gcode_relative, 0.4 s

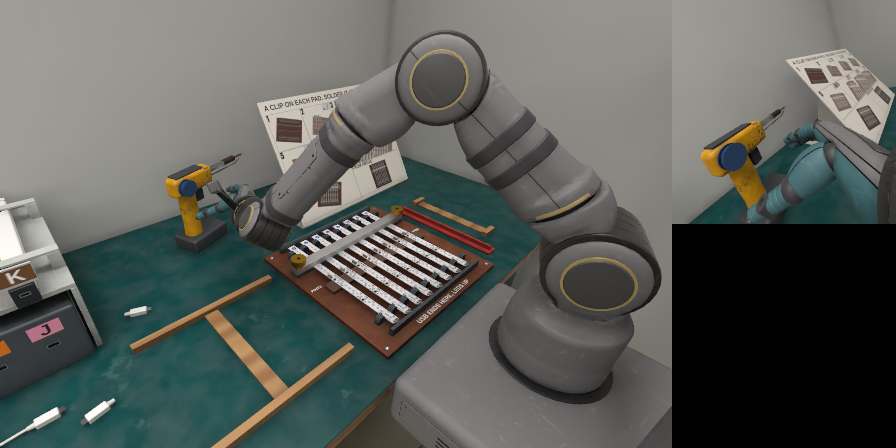R 637 174 109, 84 38 -38, 43 -90 8, 81, tips 13 -10 103, 18 88 105, 3 88 105. Base. Camera 22 441 450, 61 -59 -52, -69 -73 2

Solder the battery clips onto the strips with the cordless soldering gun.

G91 G1 X3.0 Y1.1 Z-2.9 A3.7 B-2.8 C-2.3 S80.6
